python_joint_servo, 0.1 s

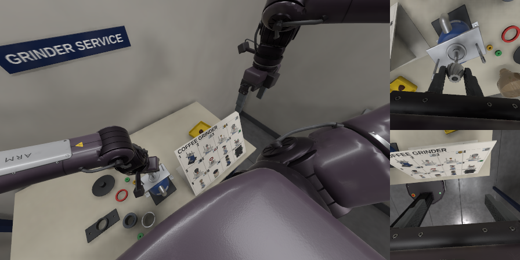R joints 28 141 -16 126 -77 47 112, 284 -427 464, 0 0 -100, 0 -100 0, 110. L joints 102 11 -112 111 -63 -8 159, 404 -35 218, 20 -11 -97, 49 87 0, 33. Torso joints 805. Base. Camera 115 -50 751, 50 -39 -77, -62 -79 0
right.servo_j([0.493, 2.454, -0.277, 2.203, -1.337, 0.815, 1.951])
right.gripper.move(0.110)
left.servo_j([1.788, 0.188, -1.950, 1.933, -1.099, -0.141, 2.772])
left.gripper.move(0.033)
torso.move(0.805)
base.move(0.000, 0.000, 0.000)

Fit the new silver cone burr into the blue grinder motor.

right.servo_j([0.493, 2.455, -0.276, 2.202, -1.338, 0.817, 1.950])
left.servo_j([1.772, 0.180, -1.977, 1.924, -1.072, -0.164, 2.766])
left.gripper.move(0.000)
